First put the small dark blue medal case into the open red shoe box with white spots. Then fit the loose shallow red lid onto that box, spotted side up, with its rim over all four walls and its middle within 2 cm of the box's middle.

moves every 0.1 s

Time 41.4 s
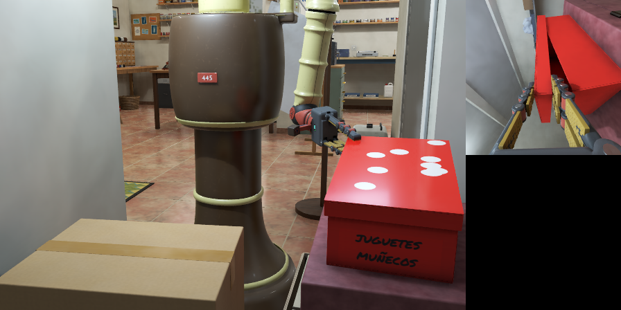C512 R568550501525513404506599515029e554436565

R500503502
R500503502
R500502502
R500501502
hold
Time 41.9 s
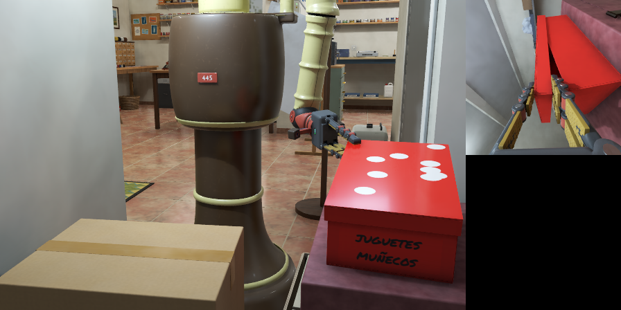C512 R568552502525513404506599515029e555438566

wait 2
R500498501499500500514
R500498501499500500509
hold
R499498501500500500500
hold
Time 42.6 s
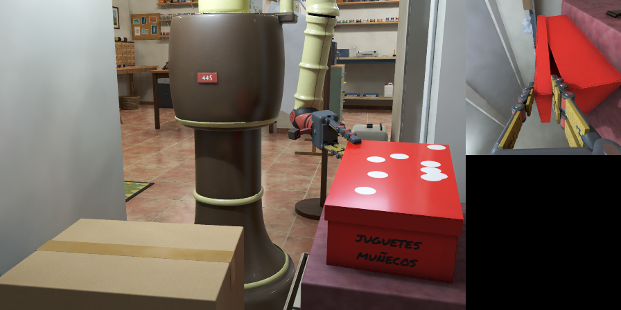C512 R568552502525513404506599515031e555439566

hold
hold
hold
hold
R499498503
R498498504
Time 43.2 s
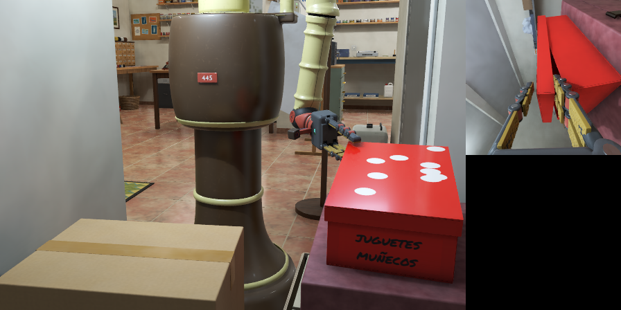C512 R568552502525513404506599515038e555439566

R497498506
R496499507
R496499507
R497498507
R498498507
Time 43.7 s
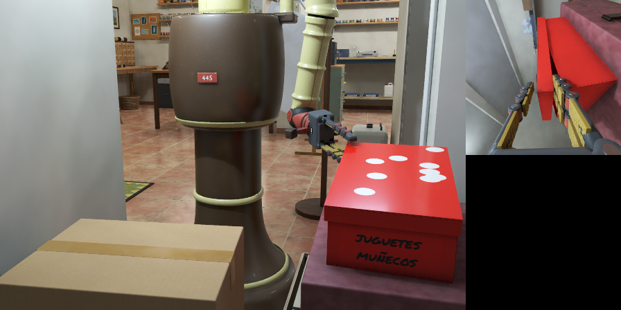C512 R567552505525513404506599515038e555439567

R499498507
R499498507
R500498507
R501499508
R501499507
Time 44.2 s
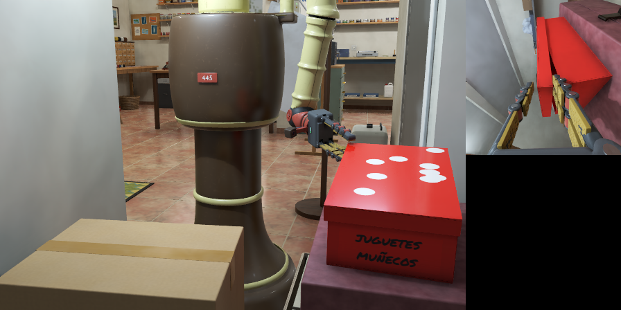C512 R567552509525513404506599515038e557439570

R500499505
R500498503
hold
hold
hold
R499500501
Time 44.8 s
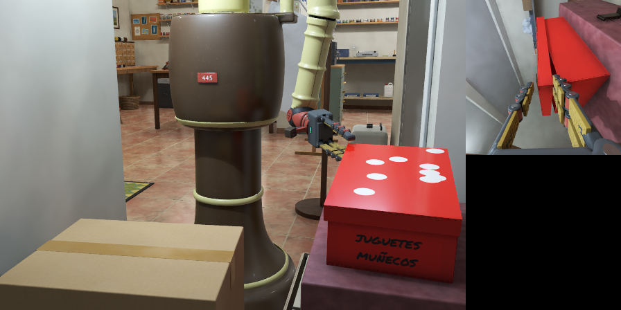C512 R567553510525513404506599515038e558439571

R499502501
R499503501
R499503501
R499503501
R499504501
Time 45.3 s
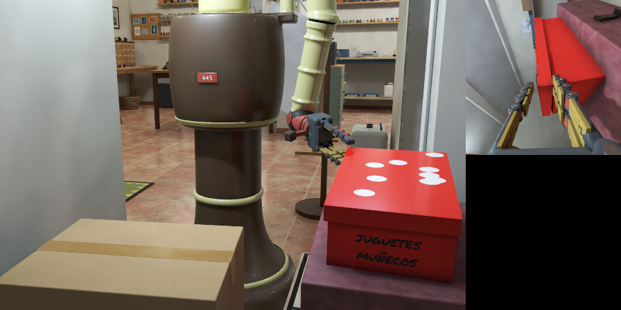C512 R567555510525513404506599515038e557442571

R499504501
R499504501
R500503501
R500503501500500500528
hold
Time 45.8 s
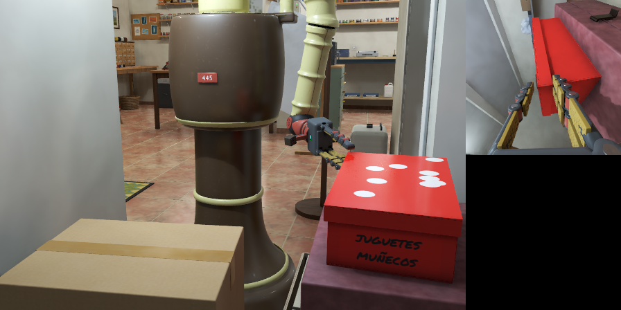C512 R567558510525513404506599515038e557445571

hold
hold
hold
hold
hold
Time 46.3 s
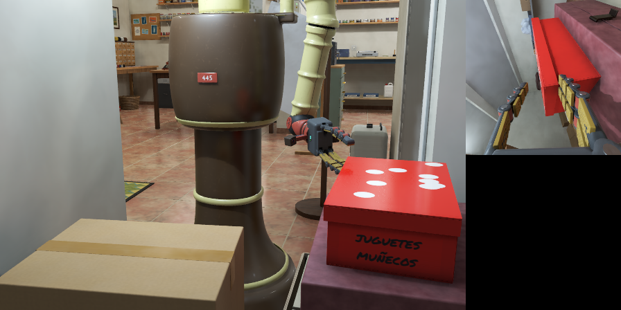C512 R567558510525513404506599515065e557445571

hold
hold
R499500501
R499502501
R500503501
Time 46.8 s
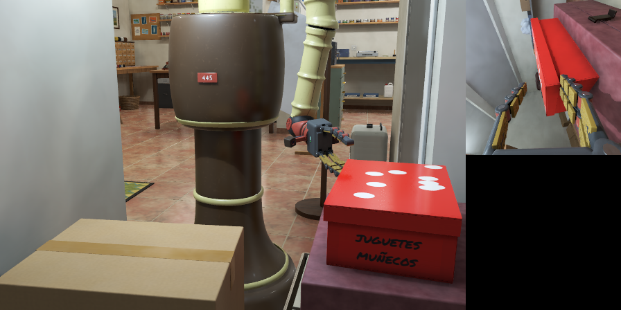C512 R567559510525513404506599515066e557446571

R500502501
R500502500
R499502500
R499501501
hold
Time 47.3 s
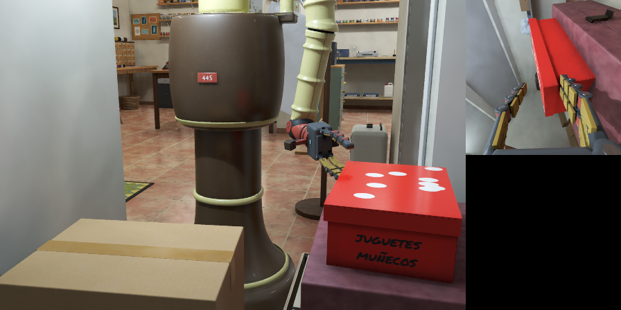C512 R567561510525513404506599515066e557448571

hold
hold
R500499504500500500505
R499499508
R499498513
R499497516500500500522
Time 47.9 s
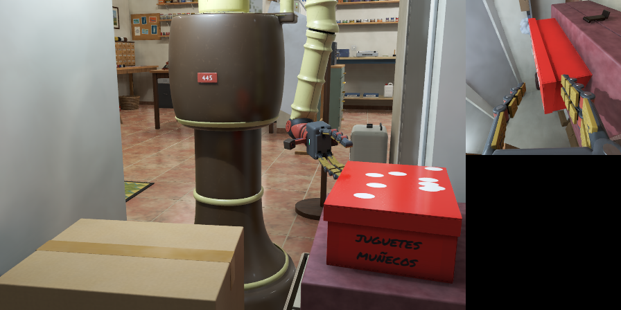C512 R567561513525513404506599515074e558448574

R499494518
R500490519500500500523
R501482514
R500476508499500500518
R499474504
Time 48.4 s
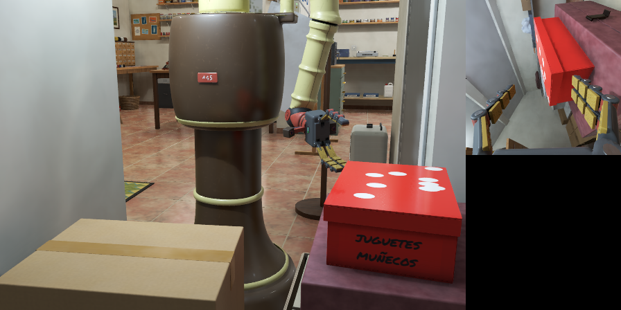C512 R567553520525513404505599515111e562442580

R499474504499500500510
R500474503
R500475502499500499505
R501475502
R501474501499501500506
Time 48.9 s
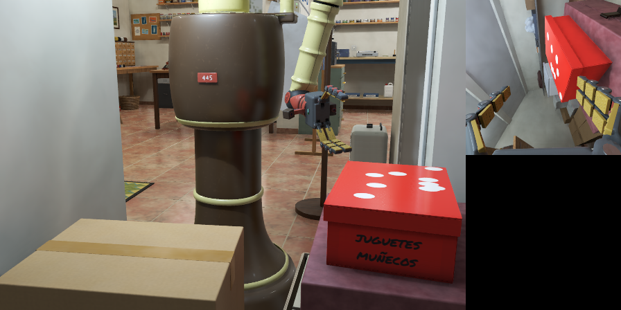C512 R567540521525513404506599515123e563429580

R501473501
R500475501500500500505
R499478501
R498481501
R499485501
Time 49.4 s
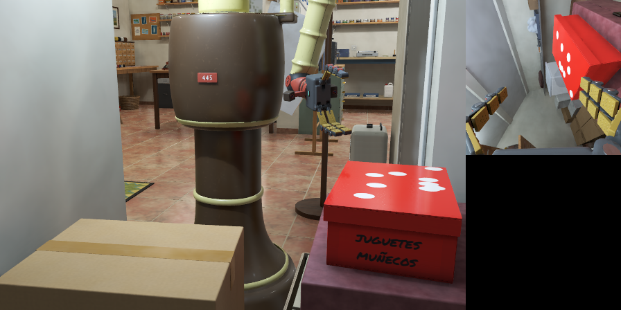C512 R567529522525514404505599516131e563417581

R499489501
hold
R499497501
hold
hold
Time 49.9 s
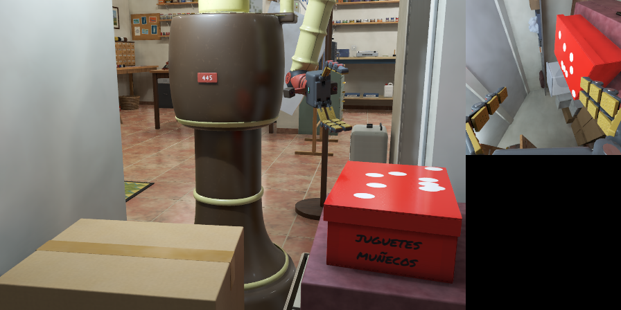C512 R567527521525513404505599515131e563415581

hold
hold
hold
hold
hold
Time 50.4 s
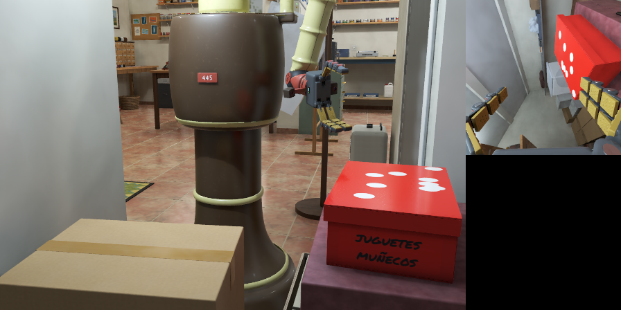C512 R567527522525513404506599515131e563415581

done
